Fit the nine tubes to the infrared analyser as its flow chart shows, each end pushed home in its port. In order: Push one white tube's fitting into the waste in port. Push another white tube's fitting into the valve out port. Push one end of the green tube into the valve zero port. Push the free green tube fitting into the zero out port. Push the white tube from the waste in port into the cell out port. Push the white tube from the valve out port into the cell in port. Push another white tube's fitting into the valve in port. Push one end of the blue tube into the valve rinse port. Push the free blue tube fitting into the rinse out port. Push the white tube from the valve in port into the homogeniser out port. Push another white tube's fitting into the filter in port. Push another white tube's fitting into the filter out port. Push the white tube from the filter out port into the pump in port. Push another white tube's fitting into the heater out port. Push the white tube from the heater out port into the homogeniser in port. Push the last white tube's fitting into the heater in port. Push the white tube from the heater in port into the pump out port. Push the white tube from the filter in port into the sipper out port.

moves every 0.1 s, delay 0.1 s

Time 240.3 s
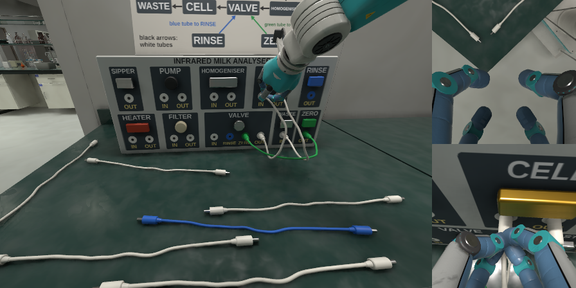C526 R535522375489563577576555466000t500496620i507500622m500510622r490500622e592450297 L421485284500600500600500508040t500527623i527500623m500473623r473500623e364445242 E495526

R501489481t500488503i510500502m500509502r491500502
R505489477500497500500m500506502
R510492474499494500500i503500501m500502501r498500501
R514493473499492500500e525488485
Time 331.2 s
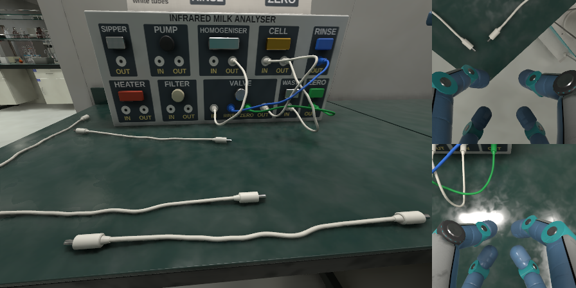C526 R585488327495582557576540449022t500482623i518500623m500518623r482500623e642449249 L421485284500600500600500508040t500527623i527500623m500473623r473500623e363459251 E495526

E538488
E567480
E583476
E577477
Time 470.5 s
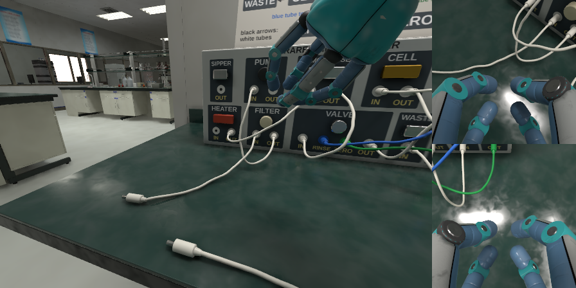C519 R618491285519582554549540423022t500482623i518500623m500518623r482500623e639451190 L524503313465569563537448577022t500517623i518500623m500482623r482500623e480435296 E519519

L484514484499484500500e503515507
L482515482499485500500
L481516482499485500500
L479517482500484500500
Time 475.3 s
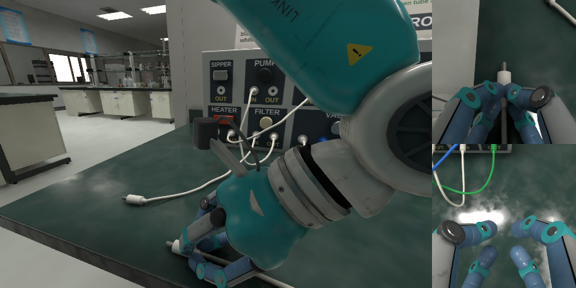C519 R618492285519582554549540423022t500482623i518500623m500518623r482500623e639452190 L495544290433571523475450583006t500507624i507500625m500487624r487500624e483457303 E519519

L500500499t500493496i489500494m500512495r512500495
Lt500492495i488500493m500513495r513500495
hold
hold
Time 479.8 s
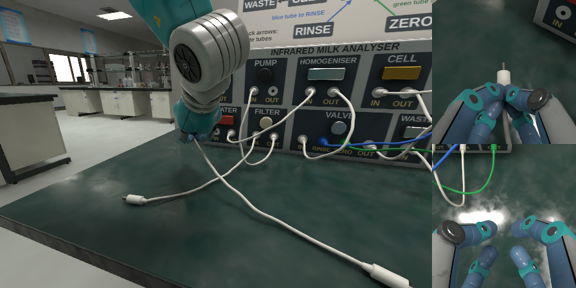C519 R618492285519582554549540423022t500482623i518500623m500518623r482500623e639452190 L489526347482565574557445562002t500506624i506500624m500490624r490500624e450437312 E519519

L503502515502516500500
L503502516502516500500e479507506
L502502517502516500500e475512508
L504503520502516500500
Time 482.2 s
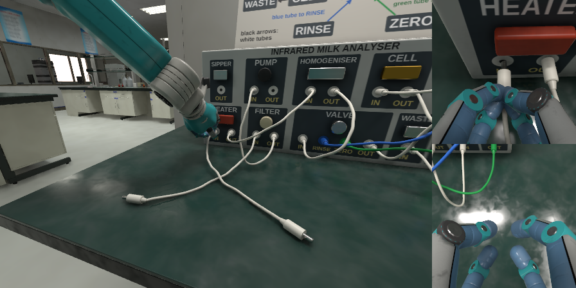C519 R618492285519582554549540423022t500482623i518500623m500518623r482500623e639452190 L497533376528561575581443516000t500504622i506500624m500491623r491500623e430453320 E519519

L500497501i467500471m500532473
L500498501
L500497502
L501497503t500478483i465500469m500534471r534500471
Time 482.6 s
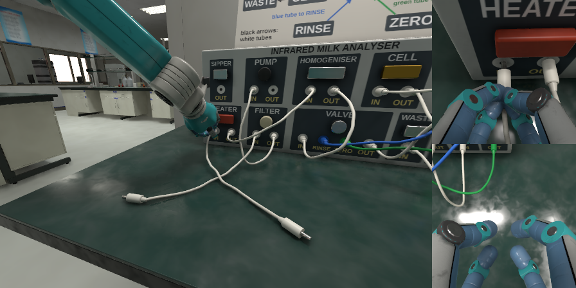C519 R618491285519582554549540423022t500482623i518500623m500518623r482500623e639451190 L497532376528561574581443516000t500503622i506500624m500491623r491500623e429453320 E519519

Lt500476480i463500464m500536467r536500467
R500499500 L500499500500500500500i463500463m500537466r536500466
L500498500t500475479i462500462m500537465r537500465
Lt500475478i461500460m500538463r538500463
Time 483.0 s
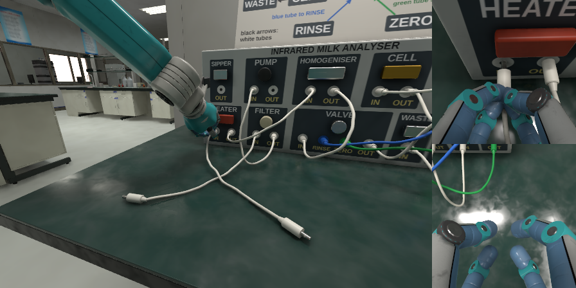C519 R618491285519582554549540423022t500482623i518500623m500518623r482500623e639452190 L497532376528561574581444516000t500503622i506500624m500491623r491500623e430453320 E519519

Lt500474478i461500459m500538462r538500462
Lt500474477i460500458m500539461r539500461
Lt500473476i460500456m500540459r539500459
Lm500540458
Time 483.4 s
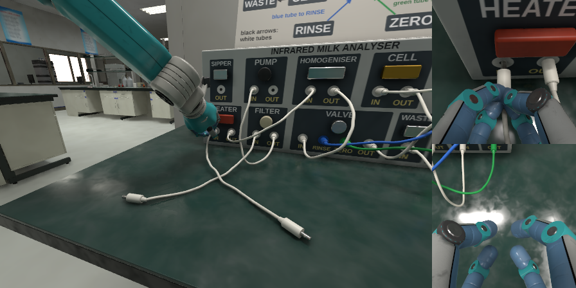C519 R618491285519582554549540423022t500482623i518500623m500518623r482500623e639452190 L497532376528561574581444516000t500503622i505500624m500491623r491500623e430453320 E519519

hold
L499498499
hold
L499499500t500476480i463500463m500537465r536500466
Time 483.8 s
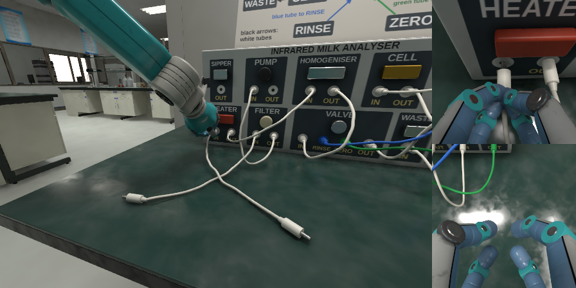C519 R618491285519582554549540423022t500482623i518500623m500518623r482500623e639452190 L497532376528561574581444516000t500502621i505500624m500492623r491500623e429453320 E519519

Lt500480485i467500471m500532473r532500474
L500499500
L500499501
hold
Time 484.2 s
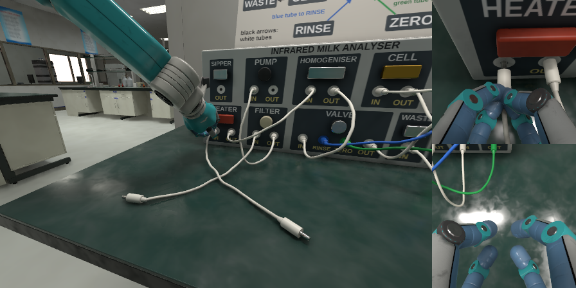C519 R618491285519582554549540423022t500482623i518500623m500518623r482500623e639452190 L497533376528561574581444516000t500503622i506500624m500492623r491500623e429453320 E519519

L500498501
L501498501
L501498501
L500498501
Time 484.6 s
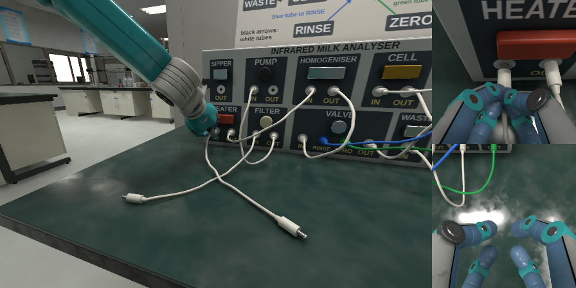C519 R618491285519582554549540423022t500482623i518500623m500518623r482500623e639452190 L497533377528561574581444516000t500503622i506500624m500492623r491500623e430453320 E519519

L500498502
L501498502
L501498502
L500498502
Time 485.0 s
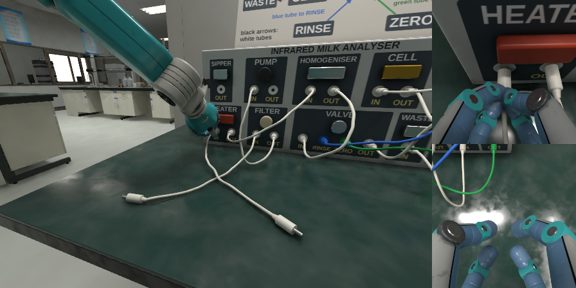C519 R618491285519582554549540423022t500482623i518500623m500518623r482500623e639452190 L498533378528561574581444516000t500503622i506500624m500492623r491500623e430454320 E519519

L500498502
L500498503t500478483i465500468m500533471r533500471
L500498503t500476480i463500463m500536466r536500466
L500499504t500474477i460500458m500538461r539500461
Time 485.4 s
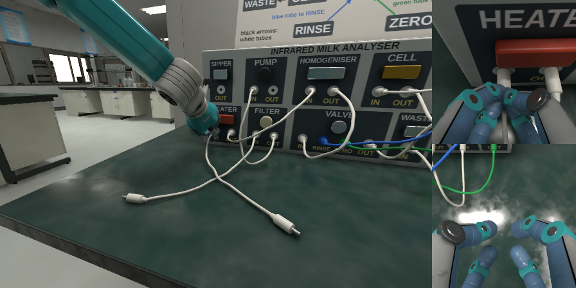C519 R618491285519582554549540423022t500482623i518500623m500518623r482500623e639452190 L498533379528561574581444516000t500503622i506500624m500492623r491500623e430454320 E519519

R500499500 L499499500t500473475i459500455m500539458r540500458
hold
Lt500474476m500539459
hold
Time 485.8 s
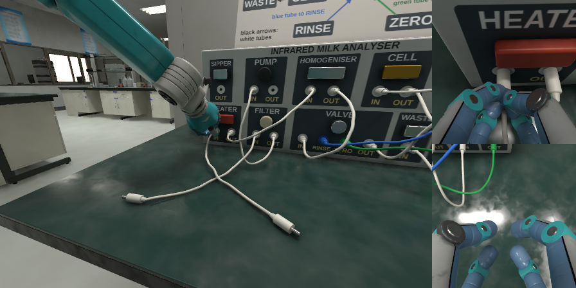C519 R618492285519582554549540423022t500482623i518500623m500518623r482500623e639452190 L498532379528561574581444516000t500502621i506500624m500492623r492500623e430454320 E519519

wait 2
L498499499t500477480i462500461m500536464r537500464
L498498498t500491491i478500481m500522482r522500482
L497498497t500509500i502500496m500499497r500500497
L497497495t500515502i512500499m500490500r491500500
L496495493m500489500r490500500
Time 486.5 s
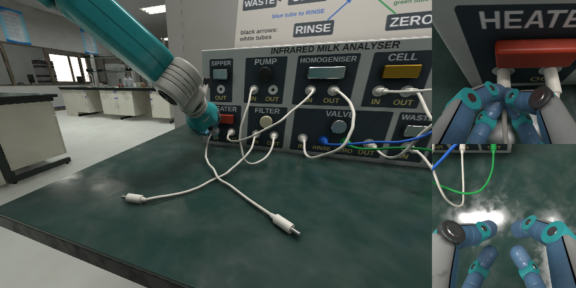C519 R618492285519582554549540423022t500482623i518500623m500518623r482500623e639451190 L498532379528561574581443516002t500507620i508500622m500491622r490500622e430453320 E519519

L497493494m500489502r490500501
L497491496i504500501m500496501r492500501
L497488495r498500501
L496487494m500501500r501500500
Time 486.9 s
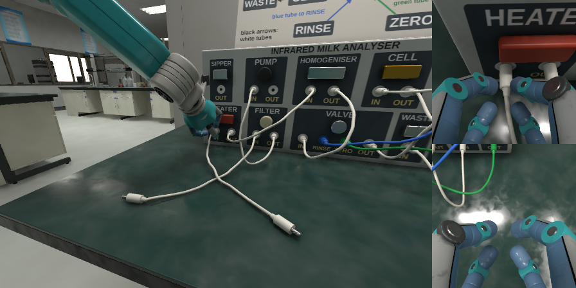C519 R618491285519582554549540423022t500482623i518500623m500518623r482500623e639452190 L496530376528561574581444516023t500517623i517500623m500481623r480500623e427451319 E519519

L497488495
L498493497r502500500
hold
hold
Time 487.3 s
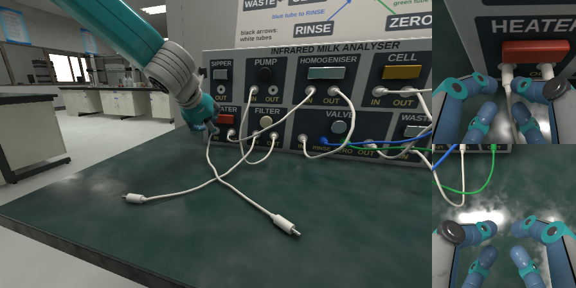C519 R618491285519582554549540423022t500482623i518500623m500518623r482500623e639452190 L495527375528561574581444516022t500517623i517500623m500482623r481500623e426449318 E519519

hold
L497494490500503500500
L494490480500506500500e486489494
L490485471499509501500e474488492
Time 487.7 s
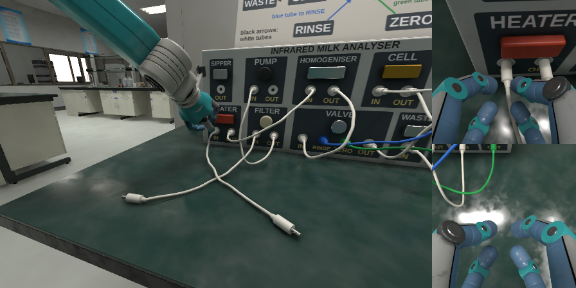C519 R618491285519582554549540423022t500482623i518500623m500518623r482500623e639451190 L495525372530561573582444514022t500517623i517500623m500482623r482500623e424448318 E519519

L489484464498512501500
L491487466498513501500
L496493470498514501500e474499491
L499496475498515501500e475505493
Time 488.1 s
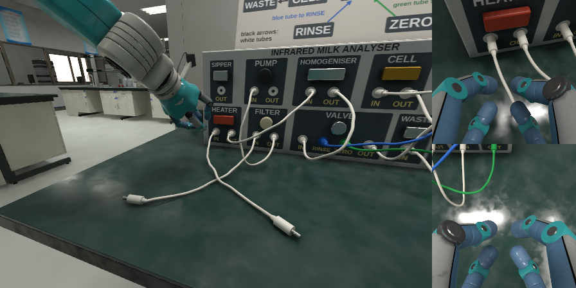C519 R618492285519582554549540423022t500482623i518500623m500518623r482500623e639452190 L491521356543564564584445498022t500517623i517500623m500482623r482500623e410444313 E519519

L500498479499516501500e478507494
L500498481499516501500e481506494
L500499482499515501500e483505494
L501498484499515501500e486503494
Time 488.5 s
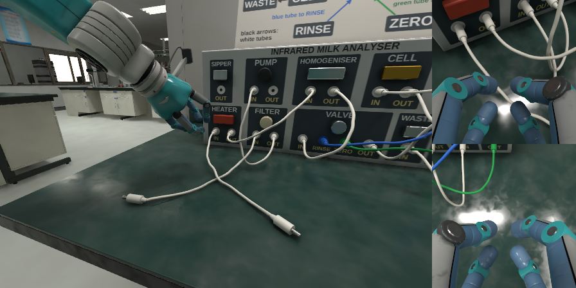C519 R618492285519582554549540423022t500482623i518500623m500518623r482500623e639452190 L491521348554565553582447481022t500517623i517500623m500482623r482500623e403446311 E519519

L501498485499516501500
L501498486499516501500e492498495
L502498486499515501500
L503498487499515501500
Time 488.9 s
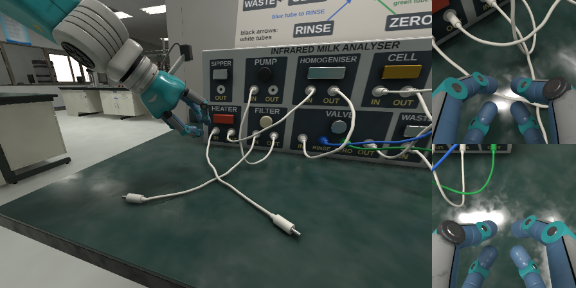C519 R618491285519582554549540423022t500482623i518500623m500518623r482500623e639452190 L492520341564567538577447463022t500517623i517500623m500482623r482500623e398446309 E519519

L503498487499516502500e508485497
L502498487499516502500
L501498486499516501500
L503497486500515500500
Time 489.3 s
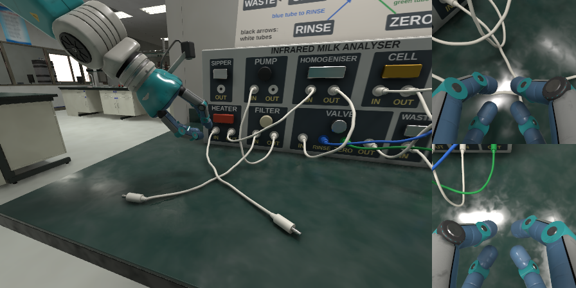C519 R618491285519582554549540423022t500482623i518500623m500518623r482500623e639451190 L493520335570569521567448447022t500517623i517500623m500482623r482500623e401440307 E519519

L505498486500515500500
L506499486500516501500e525484500
L507500486500516501500
L508502486500515501500
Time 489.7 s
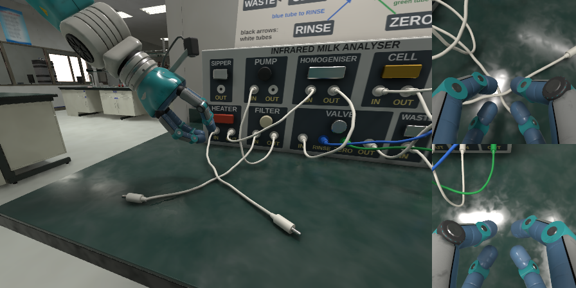C519 R618491285519582554549540423022t500482623i518500623m500518623r482500623e639452190 L496520329572569504553449432022t500517623i517500623m500482623r482500623e411430306 E519519

L509501486500515500500
L510502486500516500500
L511502487500516500500
L512503488500515501500
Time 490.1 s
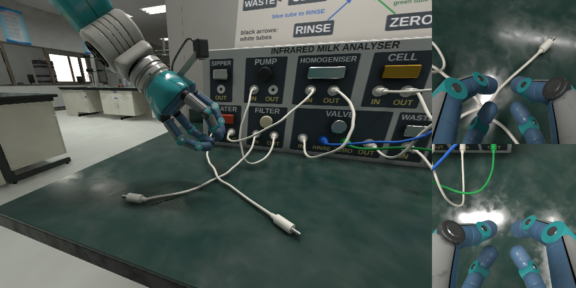C519 R618491285519582554549540423022t500482623i518500623m500518623r482500623e639452190 L500522323571569486535449422022t500517623i517500623m500482623r482500623e420428308 E519519

L513503487500515501500
L514504487500515500500
L515504487500515500500
L515503487500516500500
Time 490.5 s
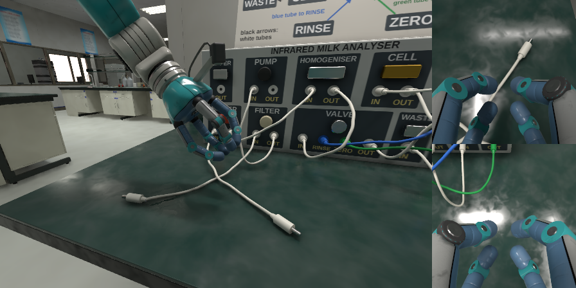C519 R618491285519582554549540423022t500482623i518500623m500518623r482500623e639452190 L505524317565570471517449416022t500517623i517500623m500482623r482500623e431429310 E519519

L515503486500516500500
L515505486501515500500
L516506486500515500500
L517508486500516500500e532510500
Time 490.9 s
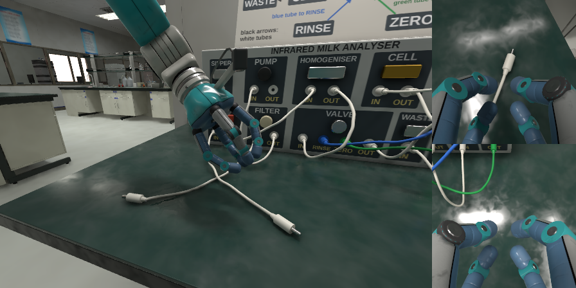C519 R618491285519582554549540423022t500482623i518500623m500518623r482500623e639452190 L512527311556570456496450414022t500517623i517500623m500482623r482500623e442432311 E519519

L518511486500515500500
L517511488500513500500
L515510490500512500500
L511507492500509500500
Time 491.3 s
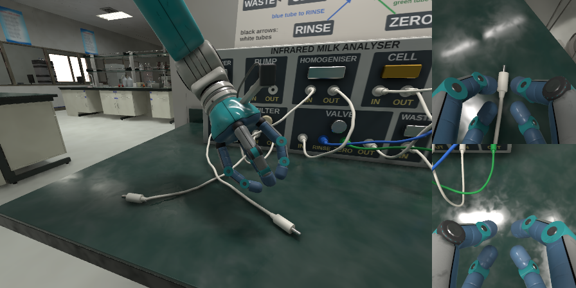C519 R618491285519582554549540423022t500482623i518500623m500518623r482500623e639452190 L520532305544570444476449417022t500517623i517500623m500482623r482500623e457439311 E519519

L507504494500506499500
L503501497500503499500
hold
hold
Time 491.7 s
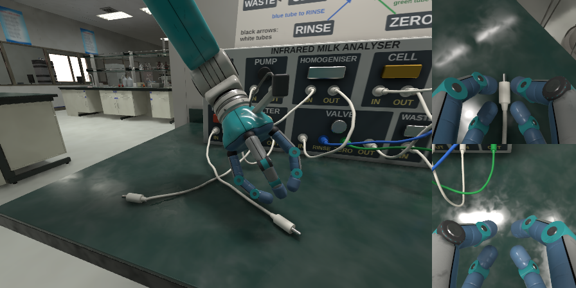C519 R618491285519582554549540423022t500482623i518500623m500518623r482500623e639451190 L522534303541570441471449419022t500517623i517500623m500482623r482500623e460441311 E519519

L500499499
L500501499
L499503499501500500500
L499504499
L499504499
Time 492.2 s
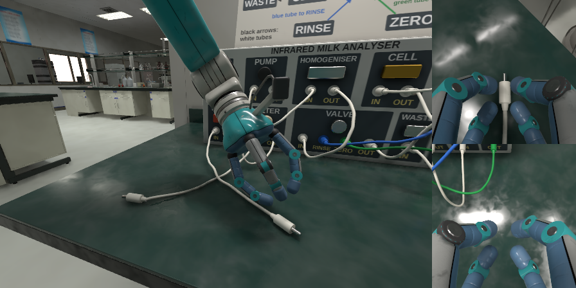C519 R618491285519582554549540423022t500482623i518500623m500518623r482500623e639452190 L522535303541570442471450419022t500517623i517500623m500482623r482500623e460441311 E519519

L500504500
L500505499501500501500
L500505499
L499504499
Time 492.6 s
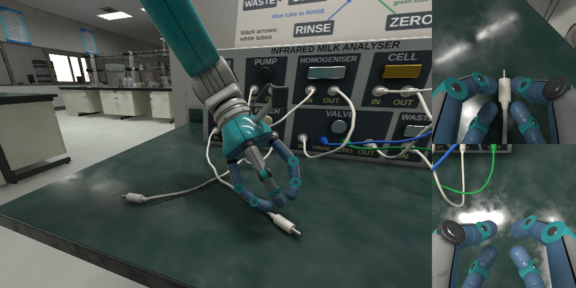C519 R618491285519582554549540423022t500482623i518500623m500518623r482500623e639451190 L522538303541571442471450418022t500517623i517500623m500482623r482500623e461443311 E519519

L499503499500499500500
L500503499
L500503499
L500504499
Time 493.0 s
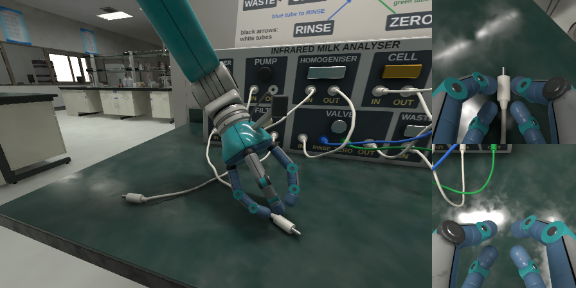C519 R618491285519582554549540423022t500482623i518500623m500518623r482500623e639451190 L522540303541571443472450418022t500517623i517500623m500482623r482500623e461445312 E519519

L499504500
L499503500
L500502500
L500502499
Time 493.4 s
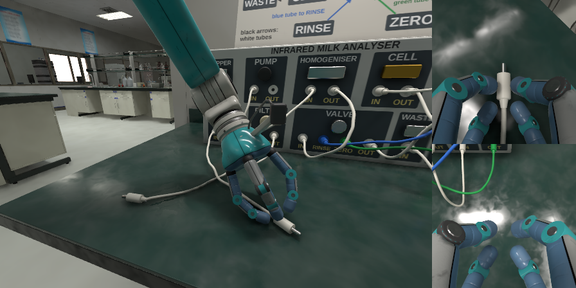C519 R618491285519582554549540423022t500482623i518500623m500518623r482500623e639452190 L522543303541571443472450418022t500517623i517500623m500482623r482500623e462447313 E519519

L500499499
L500498499
Lm500498501
Lr497500500
Lm500498501
Lr497500501
Lt500498500i498500500m500501501r500500501
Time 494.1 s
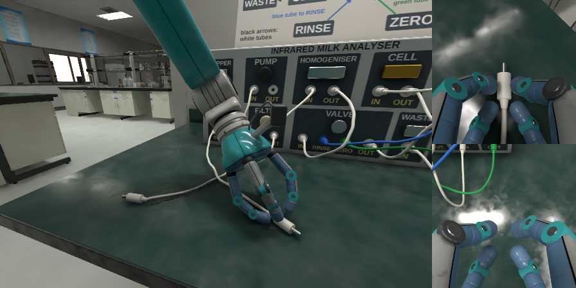C519 R618491285519582554549540423022t500482623i518500623m500518623r482500623e639452190 L522543303541571443472450418021t500517623i517500623m500483623r483500623e462447313 E519519

Lt500495500i496500500m500504501r503500501
Li496500500m500505500r504500500
Lt500495500i495500500m500506500r505500500
Lt500495500i495500500m500506499r505500500
Lt500495500i495500500m500506500r505500500
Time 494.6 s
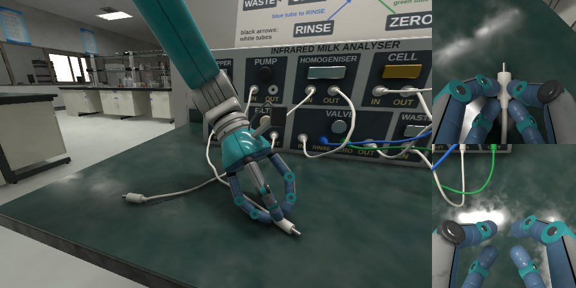C519 R618491285519582554549540423022t500482623i518500623m500518623r482500623e639451190 L522543303541571443472450418011t500512623i513500623m500488624r486500623e462447313 E519519

Lt500495500i495500500m500501499r500500499
Lt500495500i495500500
Lt500495500i494500500
L500499499t500500499i493500500
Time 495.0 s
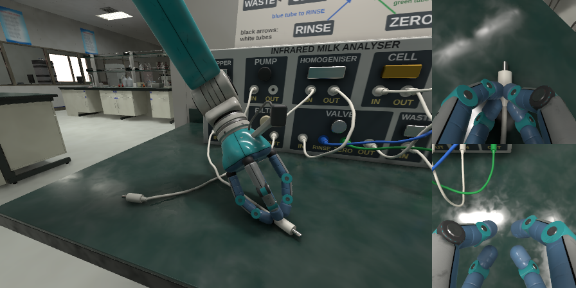C519 R618491285519582554549540423022t500482623i518500623m500518623r482500623e639451190 L522543303541571443472450418005t500507624i509500624m500488624r486500623e462447313 E519519

L500500499i491500501
Lt500499499i491500500
Lt500491496i487500491m500509495r508500496
L499501498m500509496
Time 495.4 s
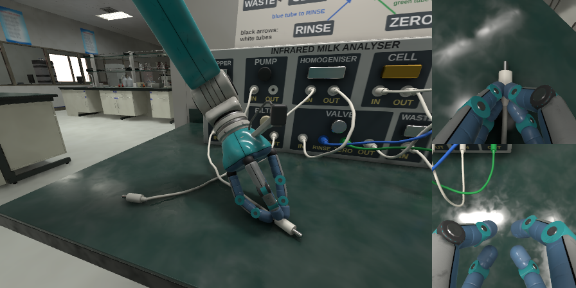C519 R618491285519582554549540423022t500482623i518500623m500518623r482500623e639451190 L522543303541571443472450418006t500508624i506500628m500489623r486500623e462447313 E519519

hold
Lt500492496m500507497r507500497
Li486500491m500508496r508500496
Lt500491495i485500490m500509495r510500495
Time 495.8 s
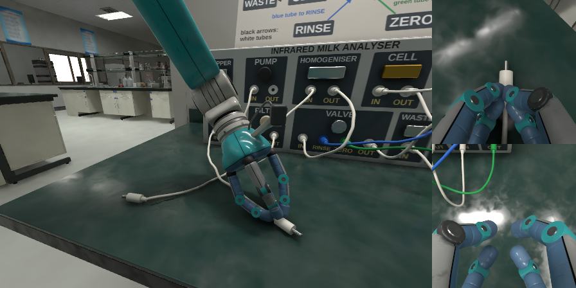C519 R618491285519582554549540423022t500482623i518500623m500518623r482500623e639452190 L522543303541571443472450418000t500505623i506500625m500491622r488500622e462447313 E519519

Lt500490494i483500489m500511494r511500494
Lt500489494i482500488m500512493r512500494
Lt500488493i481500487m500513492r513500492
Li480500487m500514492r515500492
Lt500487492i479500485m500515490r516500491
Lt500486491i478500484m500517489r517500490
Lt500485491i477500483r518500489
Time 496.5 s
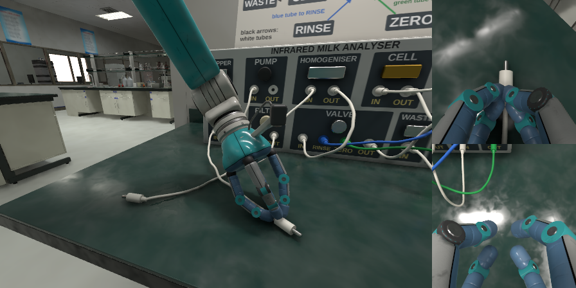C519 R618491285519582554549540423022t500482623i518500623m500518623r482500623e639452190 L522543303541571443472450418000t500505623i506500624m500491622r488500622e462447313 E519519

L500498499t500484490i476500482m500519487r519500488
L499495499i475500481m500520486r520500487
L498490499t500483489i473500480m500521485r521500486
L498484501500498500500t500483488i472500478m500522484r522500485
